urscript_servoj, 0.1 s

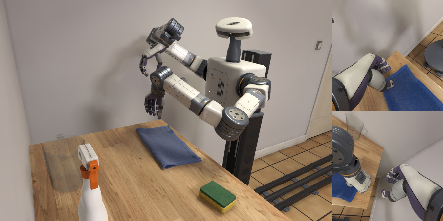R joints 122 21 -84 100 -95 100 -95, 501 -19 265, -1 0 -100, 99 -14 -1, 31, tips 15 24 124, 21 70 125, 4 70 125, -13 71 122, -28 73 109. L joints 79 33 -62 97 102 -86 -34, 497 57 88, 1 7 -100, 14 99 7, 32, tips 15 -23 124, 21 -70 125, 4 -70 125, -13 -70 121, -28 -73 109. Torso joints 626. Camera 915 981 521, -41 -83 -38, -90 43 4
servoj([2.1206, 0.3667, -1.4591, 1.7388, -1.6501, 1.7423, -1.6650]) # right
rq_move(172) # right
set_thumb([0.015, 0.024, 0.124]) # right
set_index([0.021, 0.070, 0.125]) # right
set_middle([0.004, 0.070, 0.125]) # right
set_ring([-0.013, 0.071, 0.122]) # right
set_little([-0.028, 0.073, 0.109]) # right
servoj([1.3806, 0.5674, -1.0878, 1.6900, 1.7875, -1.4947, -0.5972]) # left
rq_move(170) # left
set_thumb([0.015, -0.023, 0.124]) # left
set_index([0.021, -0.070, 0.125]) # left
set_middle([0.004, -0.070, 0.125]) # left
set_ring([-0.013, -0.070, 0.121]) # left
set_little([-0.028, -0.073, 0.109]) # left
set_torso([0.626])

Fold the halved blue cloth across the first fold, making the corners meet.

set_middle([0.004, 0.071, 0.126]) # right
set_ring([-0.012, 0.071, 0.122]) # right
set_little([-0.028, 0.073, 0.110]) # right
servoj([1.3708, 0.5727, -1.0919, 1.7053, 1.7736, -1.4793, -0.5771]) # left
set_middle([0.004, -0.069, 0.125]) # left
set_little([-0.028, -0.072, 0.109]) # left
